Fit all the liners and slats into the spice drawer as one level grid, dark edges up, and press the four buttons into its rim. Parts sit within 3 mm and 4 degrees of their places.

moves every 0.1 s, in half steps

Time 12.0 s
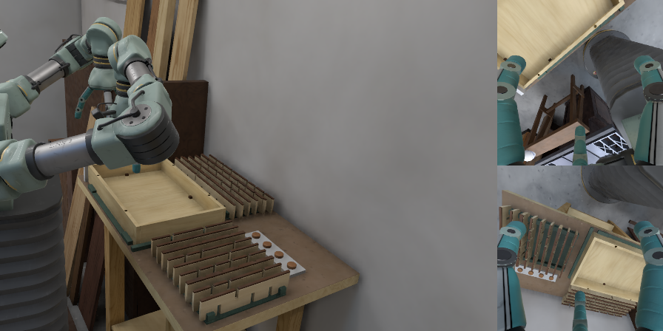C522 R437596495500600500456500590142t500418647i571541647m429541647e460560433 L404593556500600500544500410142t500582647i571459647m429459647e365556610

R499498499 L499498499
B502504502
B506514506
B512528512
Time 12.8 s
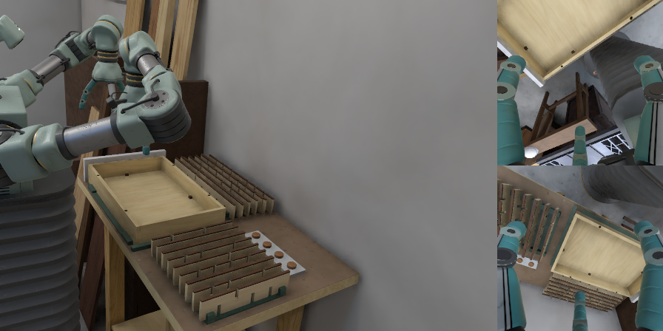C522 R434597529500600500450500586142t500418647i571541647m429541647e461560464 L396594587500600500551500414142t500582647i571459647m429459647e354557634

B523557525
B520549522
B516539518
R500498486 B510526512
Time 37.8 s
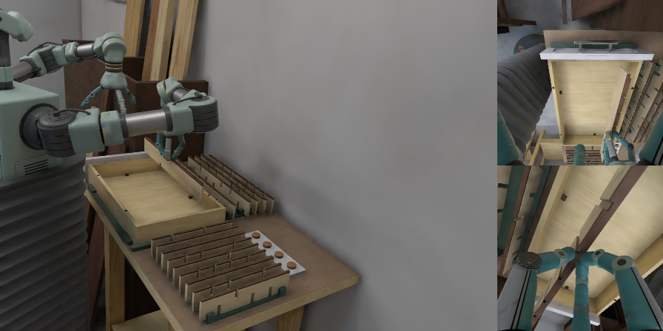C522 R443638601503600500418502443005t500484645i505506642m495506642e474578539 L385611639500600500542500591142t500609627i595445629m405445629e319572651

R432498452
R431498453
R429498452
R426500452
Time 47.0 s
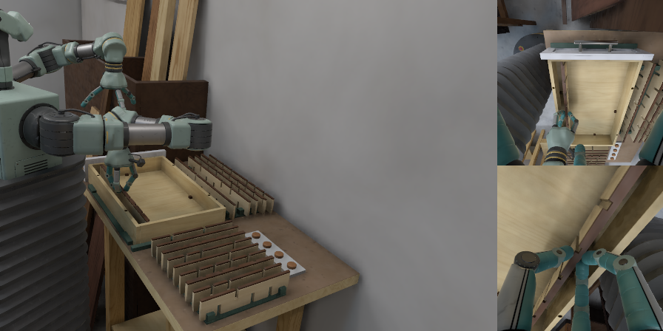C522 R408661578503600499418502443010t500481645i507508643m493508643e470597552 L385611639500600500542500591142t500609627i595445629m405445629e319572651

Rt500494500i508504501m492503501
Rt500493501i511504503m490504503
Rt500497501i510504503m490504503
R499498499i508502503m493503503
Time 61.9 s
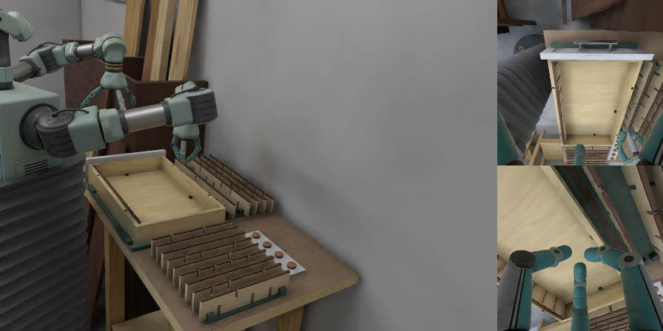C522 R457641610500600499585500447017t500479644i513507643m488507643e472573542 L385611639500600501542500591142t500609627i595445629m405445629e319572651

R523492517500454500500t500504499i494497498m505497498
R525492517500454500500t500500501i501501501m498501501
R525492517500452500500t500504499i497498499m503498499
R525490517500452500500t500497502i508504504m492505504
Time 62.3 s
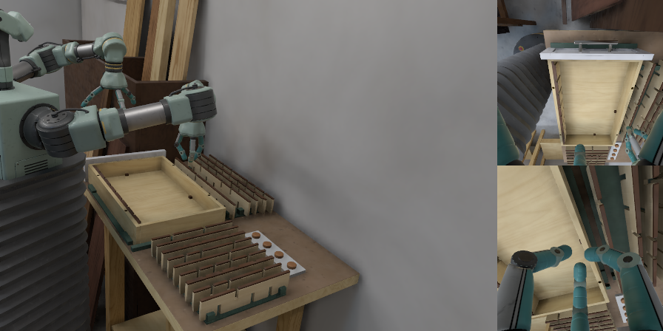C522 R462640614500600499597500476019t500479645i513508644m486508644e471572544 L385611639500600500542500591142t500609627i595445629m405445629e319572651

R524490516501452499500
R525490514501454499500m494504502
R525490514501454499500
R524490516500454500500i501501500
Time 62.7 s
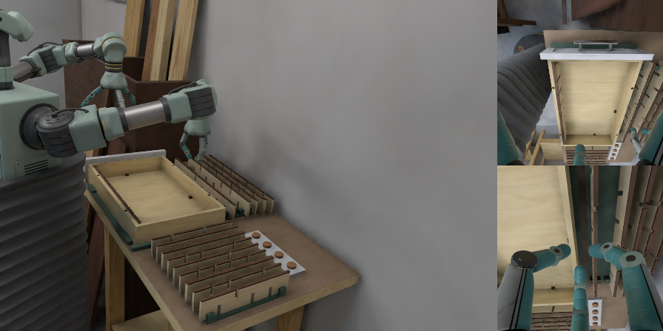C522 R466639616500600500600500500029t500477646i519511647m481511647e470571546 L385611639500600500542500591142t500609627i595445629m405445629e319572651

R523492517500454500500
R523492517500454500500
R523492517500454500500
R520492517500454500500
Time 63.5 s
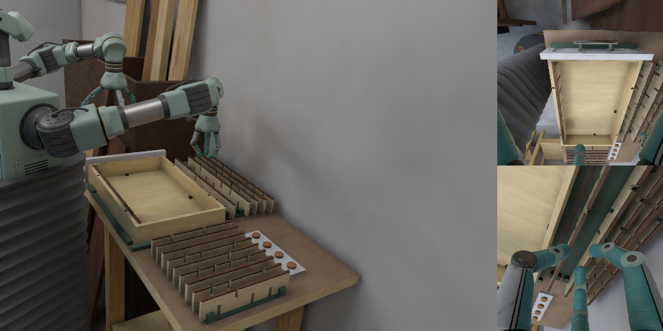C522 R475637622500600500586500551030t500477647i520511647m480512646e467571552 L385611639500600500542500591142t500609627i595445629m405445629e319572651

hold
R500496500
hold
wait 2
R499498496 L500498497 B500500501
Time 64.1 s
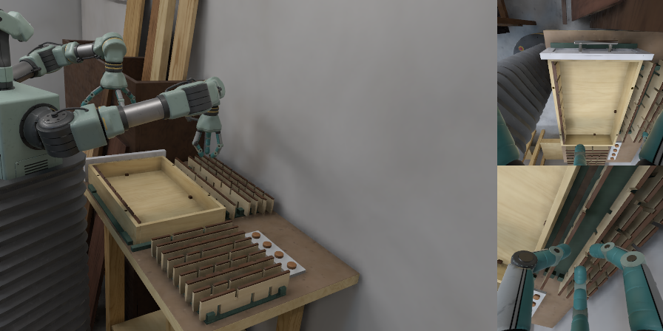C522 R476637623500600500583500556030t500477647i520511647m480512646e467571552 L385611639500600500542500591142t500609627i595445629m405445629e319572651

R501496490 L503498497500502500500 B500500503
R507496484500502500500 L507498493 B500500506
R510496479500504500500 L511498491500504500500 B500500508
R511498475499506499500 L516498490500506500500 B500500510
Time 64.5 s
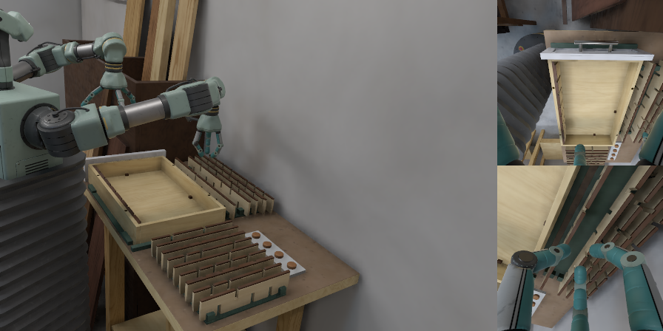C522 R476637623500600500583500556030t500477647i520511647m480512646e468571552 L385611639500600500542500591142t500609627i595445629m405445629e319572650

R515498470499506499500 L520498489500506500500 B500500513
R518496465500506500500 L523498486500508500500 B500500515
R523496460500508500500 L527498484500508500500 B500500517
R525496455500508500500 L531496483501508499500 B500500518
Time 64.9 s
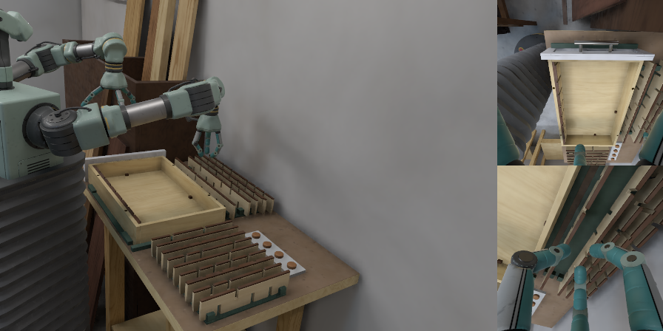C522 R476637623500600500583500556030t500477647i520511647m480512646e469571552 L385612639499600500542500591142t500609627i595445629m405445629e318571648

R528496452500510500500 L532496482501508499500 B500500520
R530496448500510500500 L535496482501510499500 B500500522
R532496445500512500500 L537498480499512499500 B500500523
R532498442500512500500 L541498479499512499500 B500500524
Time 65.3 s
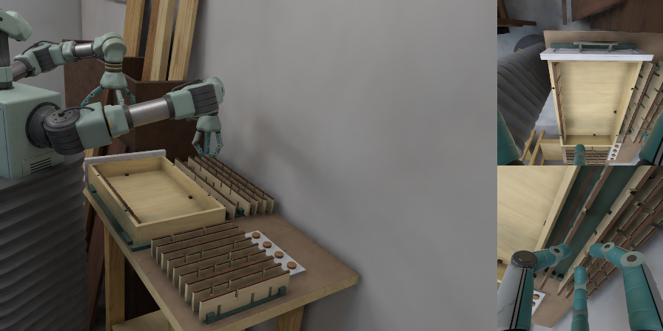C522 R476637623500600500583500556030t500477647i520511647m480512646e472571552 L385611639500600501542499591142t500609627i595445629m405445629e317571645

R535498439500512500500 L542498477500512500500 B500500525
R535496439500512500500 L542498477500512500500 B500500526
R537496438499512499500 L544498476500512500500 B500500526
R537496438499512499500 L544498476501512499500 B500500526
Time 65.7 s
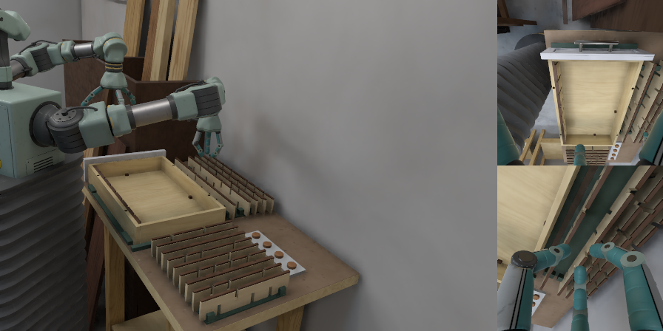C522 R476637623500600500583500556030t500477647i520511647m480512646e474571552 L385611639500600500542500591142t500609627i595445629m405445629e317570641

R535496436499512499500 L542498477501512499500 B500500526
R537496438500512500500 L542498477501512499500 B500500525
R535496439500512500500 L542498477500512500500 B500500524
R532498442500512500500 L542498477500512500500 B500500524
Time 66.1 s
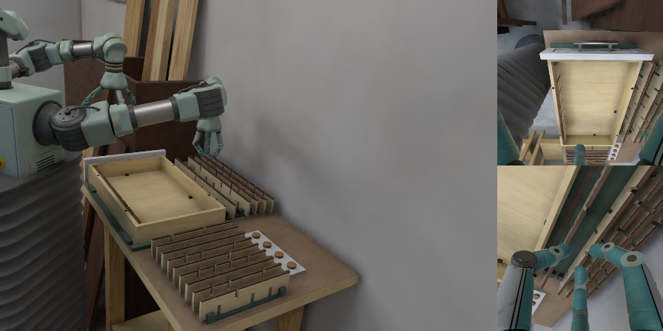C522 R476637623500600500583500556030t500477647i520511647m480512646e476572552 L386612639500600501542499591142t500609627i595445629m405445629e317569637

R531498443500512500500 L538496479500512500500 B500500523
R530496448500512500500 L535496479499510499500 B500500522
R528496452500510500500 L532496482499510499500 B500500520
R525496455499508499500 L531498483501508499500e538508487 B500500518
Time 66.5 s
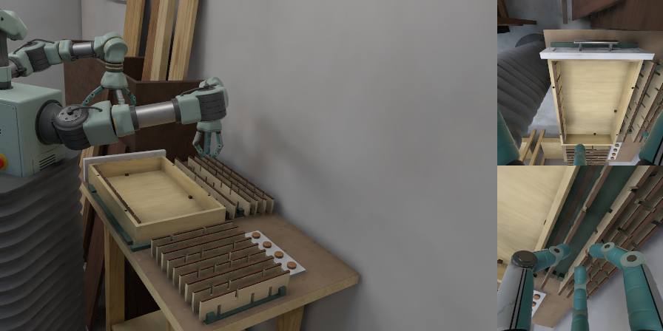C522 R476637622500600500583500556030t500477647i520512647m480512646e478574551 L386611639500600500543500590142t500609627i595445629m405445629e317568633

R523498458499508499500 L527498484501508499500 B500500516
R520498463500508500500 L524498484501508499500 B500500514
R517496469500506500500 L520498486 B500500512
R513496473500504500500 L516498490500506500500 B500500510
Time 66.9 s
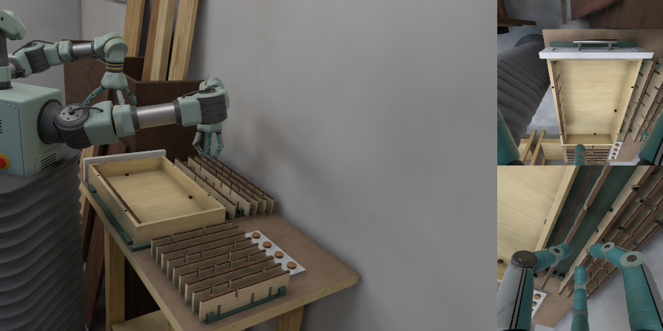C522 R476637622500600500583500555030t500477647i520511647m480512646e479575551 L386611638500600501543499590142t500609627i595445629m405445629e317569630

R510496479500504500500 L511498491 B500500508
R507496484 L507498493 B500500506
hold
hold
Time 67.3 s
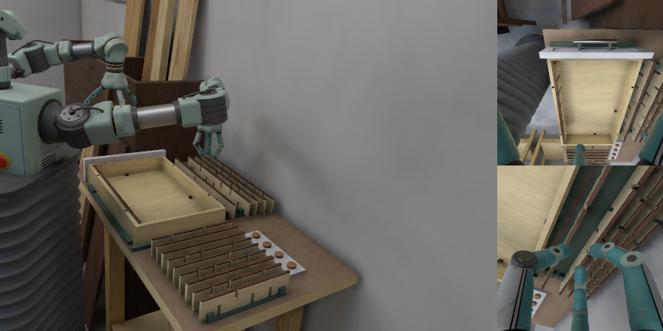C522 R477637622500600500583500555030t500477647i520511647m480512646e480576551 L386611638500600500543500590142t500609627i595445629m405445629e318568629

hold
R499498499t500501500i499499500
R504502504t500502499i497498499m502498499
R511508511t500506498i492495497m507496497
R523518523t500502499i498499499m502499499
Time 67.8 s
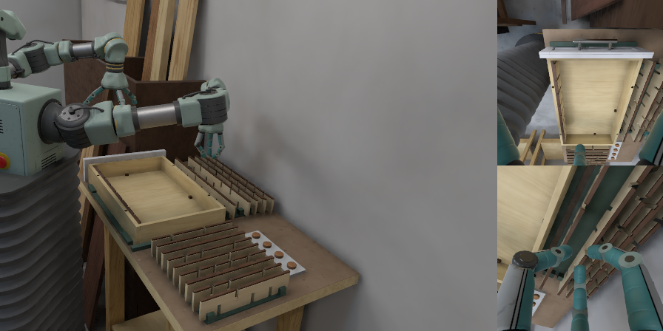C522 R478638623500600500583500555021t500481645i515509645m484509645e479576552 L386611638500600500543500590142t500609627i595445629m405445629e318568629

R534528534t500504499i495497498m505497498
R548538542t500498502i504502502m497501502
R555544549
R561548549t500497501m497502502
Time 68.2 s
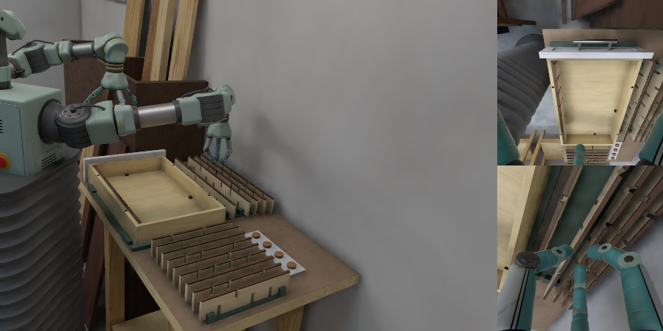C522 R487645630500600499583501555024t500480647i517510646m482510646e478578559 L386611638500600500543500590142t500609627i595445629m405445629e318568629

R561548549501498499500
R555542544
R547536538
R537528528
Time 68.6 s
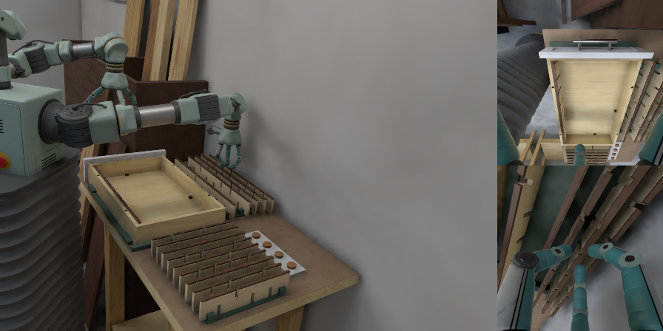C522 R496653638500600500583500556026t500479646i518510647m482511647e474582570 L386612638500600500543500590142t500609627i595445629m405445629e318568629

R525520520
R514510508
hold
R499498499
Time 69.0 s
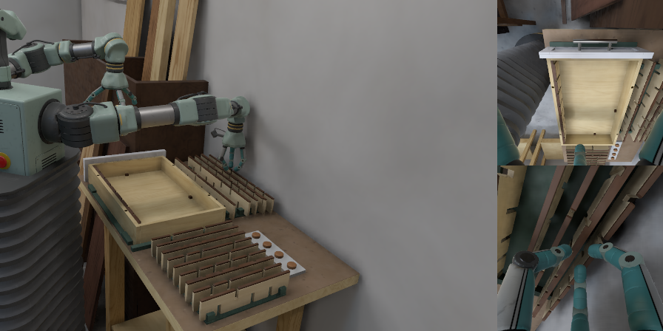C522 R499656640500600500583500556026t500479646i518510647m482511647e471585575 L386611638500600500543500590142t500609627i595445629m405445629e318568629

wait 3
R497498497
R499500496
R499502496
R499504496
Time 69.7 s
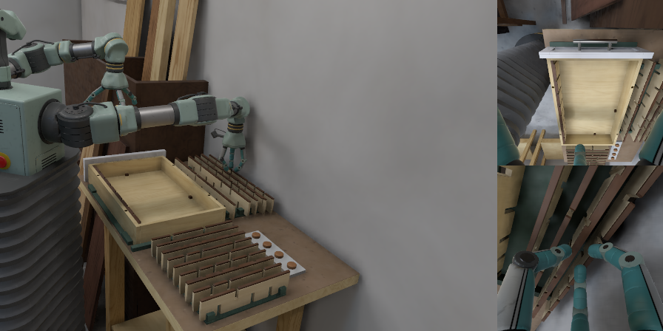C522 R500656640500600500583500556026t500479646i518510647m482511647e471585576 L386611638500600500543500590142t500609627i595445629m405445629e318568629

R497506494
R497508494
R497508494
R497508494
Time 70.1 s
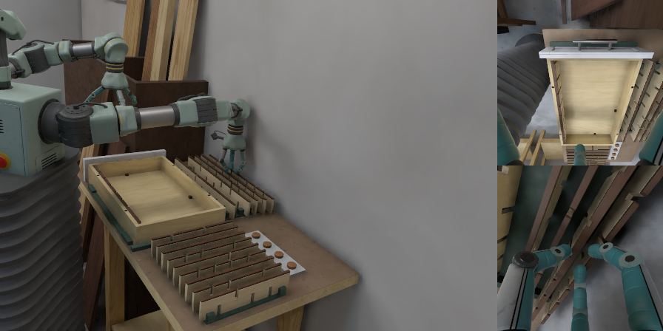C522 R500658640500600500583500556026t500479646i518510647m482511647e472586576 L386611638500600500543500590142t500609627i595445629m405445629e318568629

R497508494
R497508494500498500500
R496510496
R496510496
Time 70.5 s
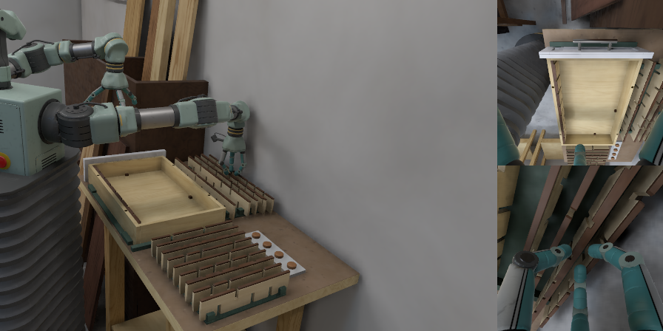C522 R500660640500600500583500556026t500479646i518510647m482511647e472587575 L386611638500600500543500590142t500609627i595445629m405445629e318568629

R497508497
R497506497
R497504497
hold
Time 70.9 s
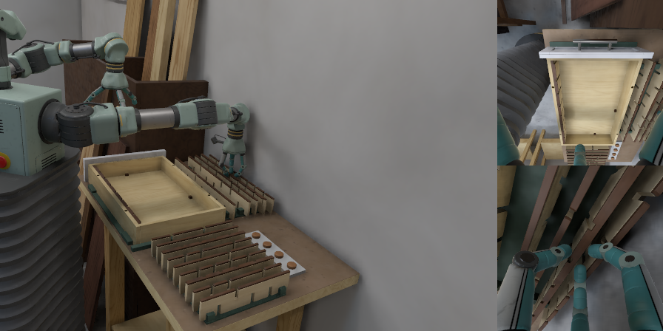C522 R500662640500600500582500557026t500479646i518510647m482511647e472588576 L386611638500600500543500590142t500609627i595445629m405445629e318568629

hold
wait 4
R494494497
hold
hold
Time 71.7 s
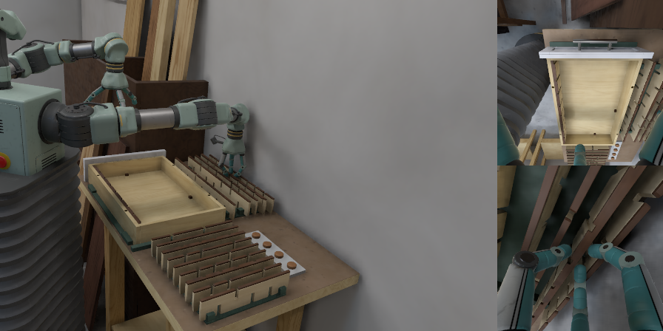C522 R500662640500600500582500557026t500479646i518510647m482511647e472588576 L386611638500600500543500590142t500609627i595445629m405445629e318568629

R496496496
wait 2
Rt500504500i496498500m503498500
Rt500505500i495497500m504498500
Ri495497500m504497500
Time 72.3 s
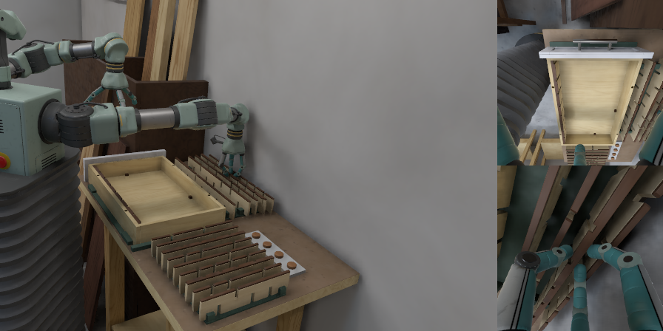C522 R500662640500600500582500557021t500481647i516509647m484509647e472588576 L386611638500600500543500590142t500609627i595445629m405445629e318568629

Rt500505500i495497500m504497500
Rt500499500i495497499m504497500
Rt500499500i494496499m501500500
Ri494496499m500500499
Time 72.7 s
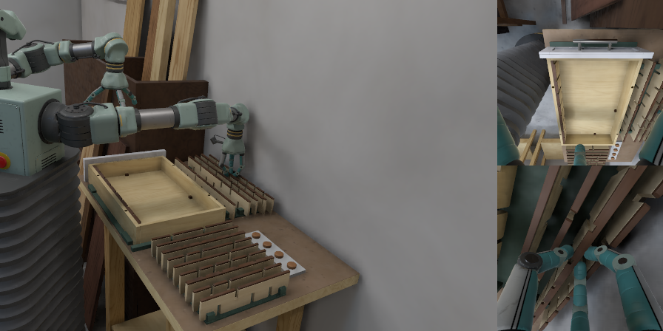C522 R500662640500600500582500557016t500482647i512508647m487508647e472588576 L386611638500600500543500590142t500609627i595445629m405445629e318568629

hold
Ri495496499
Ri495496499
Rt500512495i488492492m511493494
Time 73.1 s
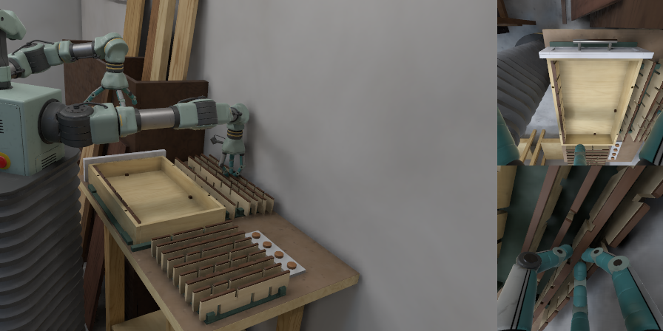C522 R500662640500600500582500557014t500480647i507506648m487508646e472588576 L386611638500600500543500590142t500609627i595445629m405445629e318568629

Rt500521489i477486481m523487485
Rt500528484i471481472m529483477
Ri474481475m525485479
hold
R496492496i474482475
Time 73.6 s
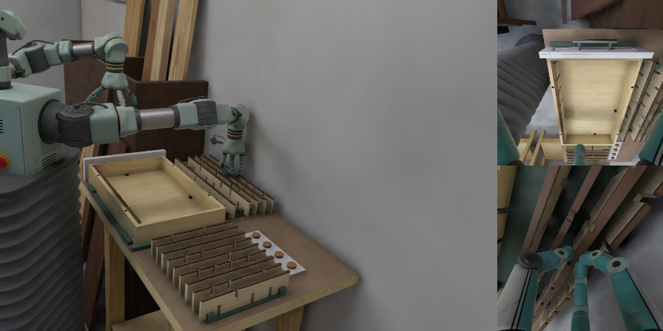C522 R500662640500600500582500557005t500483646i503505645m493505643e472588576 L386611638500600500543500590142t500609627i595445629m405445629e318568629

R496488496
R496482496
R496478496
R496476496
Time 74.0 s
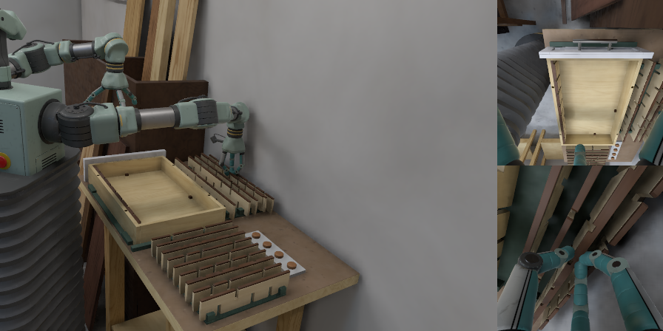C522 R500661639500600500582500557005t500483646i503505645m493506643e472587575 L386611638500600500543500590142t500609627i595445629m405445629e318568629

R496472496
R499474496
R499476496
R499480499
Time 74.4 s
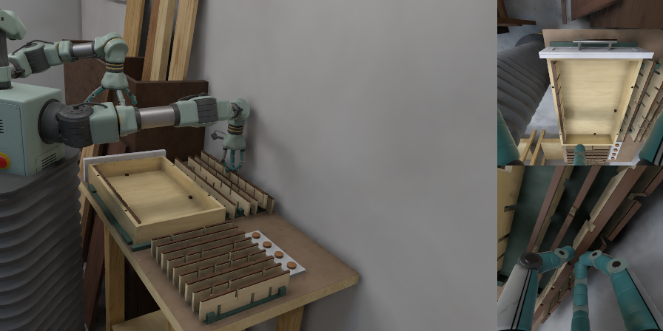C522 R500657639500600500582500557005t500483646i503505645m493506643e472586575 L386611638500600500543500590142t500609627i595445629m405445629e318568629

R497482500
hold
hold
hold
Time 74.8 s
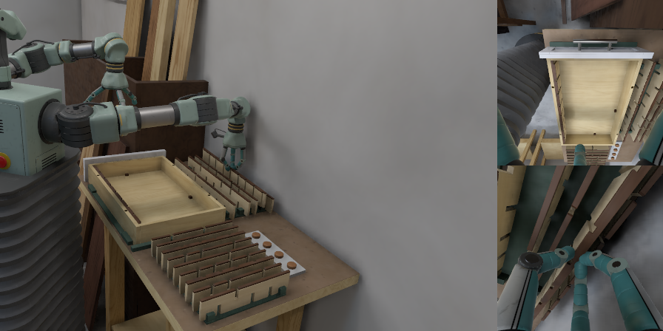C522 R500656640500600500582500557005t500484646i503505645m493505643e472585575 L386611638500600500543500590142t500609627i595445629m405445629e318568629

R496486496
R493476496
R493462496
R492454494
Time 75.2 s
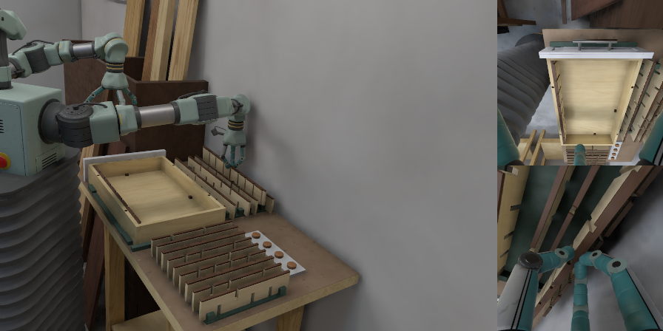C522 R500653640500600500582500557005t500484646i503505645m493505643e472583574 L387612638500600500543500590142t500609627i595445629m405445629e318568629

R493446496
R493446496e486460514
R490442493e483448511
R484438487
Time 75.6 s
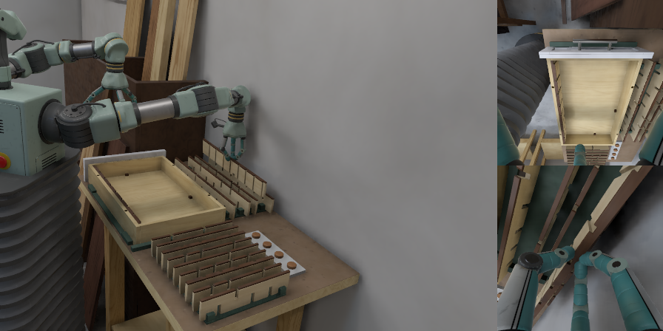C522 R499644639500600500582500557005t500484646i503505645m493505643e471577574 L387612638500600500543500590142t500609627i595445629m405445629e318568629

R470442479
R459458468e517488460
R449476461
R446490458e527516450
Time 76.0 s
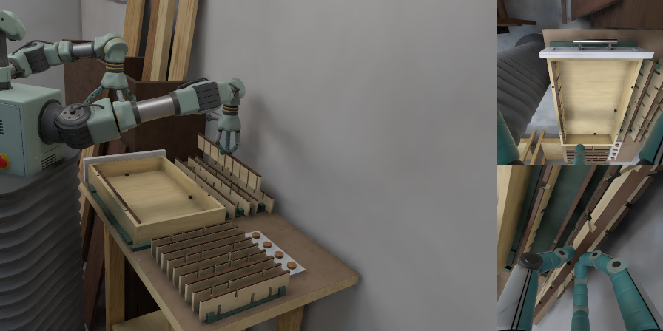C522 R492638634500600500582500557005t500484646i503505645m493505643e473572567 L386611638500600500543500590142t500609627i595445629m405445629e318569629

R443492458
R442494459
R441494461
R439496462e514514469
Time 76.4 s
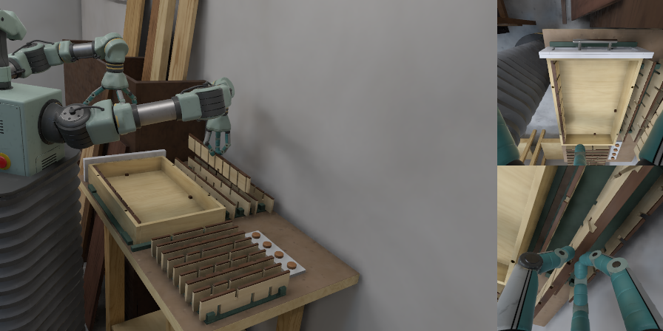C522 R484638629501600500582499557005t500484646i503505645m493505643e477574558 L387611638500600500543500590142t500609627i595445629m405445629e318568629

R441498463
R442496462
R443496461
R445494459
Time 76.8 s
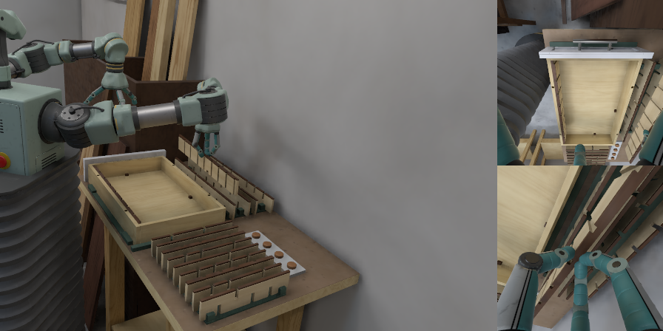C522 R474638622500600500582500557005t500484646i503505645m493505643e479576552 L386612638500600500543500590142t500609627i595445629m405445629e318568629

R445494459
R442496459
R439498459
R441500458
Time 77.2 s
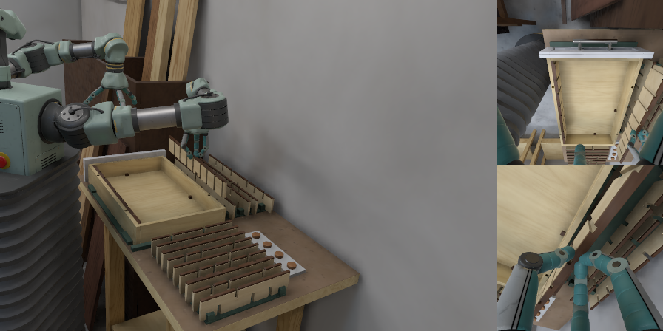C522 R464638616501600500582499557005t500484646i503506645m493505643e481577547 L386611638500600500543500590142t500609627i595445629m405445629e318568629

R445502459
R450506462
R459508468499500501500
R469510477
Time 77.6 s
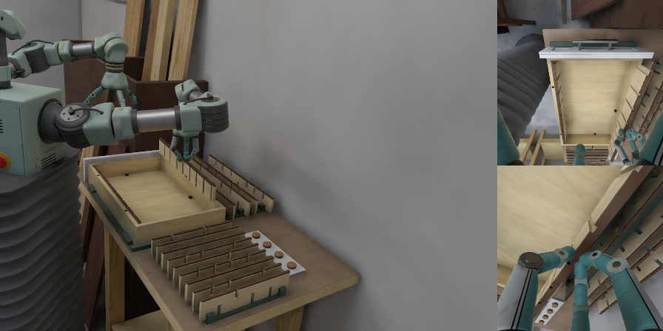C522 R456640610500600500582500557005t500484646i503506645m493505643e481579544 L386611638500600500543500590142t500609627i595445629m405445629e318568629

R480508486
R489502492
hold
hold
hold
